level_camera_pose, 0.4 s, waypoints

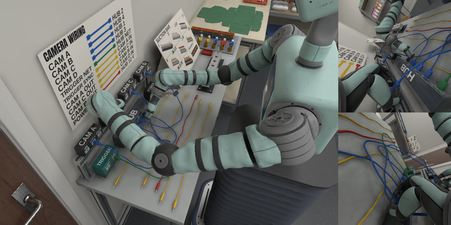R -94 798 745, -34 94 5, -32 -7 -95, 0, tips 15 29 91, 15 47 92, 5 37 63. L -208 687 645, -22 97 13, -38 3 -92, 3, tips 14 -28 91, 16 -49 92, 6 -38 53. Base. Camera 829, 0 72 70, 100 0 0
R476700436466594505468493405000t500500500i500500500m500500500 L448672411478597513462503408003t500500500i500500500m500500500 B500500500

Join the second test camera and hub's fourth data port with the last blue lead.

R476699437466594504470493405000t500504497i501495498m500500497 L448672412478597513462503408000t502480487i503519486
